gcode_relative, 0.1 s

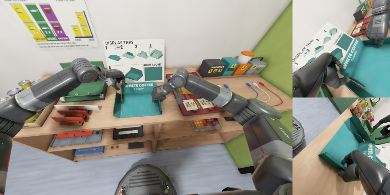R 496 -125 19, 24 -18 -95, 7 98 -17, 0, tips 14 41 122, 17 60 124, 6 45 63, -10 43 56, -22 41 51. L 551 102 119, 17 -9 -98, -78 60 -19, 18, tips 15 -24 125, 15 -70 125, 7 -44 74, -10 -41 66, -21 -39 60. Base. Head -5 44. Camera 107 -7 496, 67 -6 -74, -9 -100 1

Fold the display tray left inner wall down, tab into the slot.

T1 G91 G1 X0.0 Y0.0 Z0.0 A0.0 B0.0 C0.0 S0.3
T1 M100 (thumb) 0.9 1.3 -0.1
T1 M100 (index) -0.2 1.4 0.9
T2 G91 G1 X-3.9 Y5.4 Z-0.6 A-0.3 B-0.9 C-3.5 S18.2
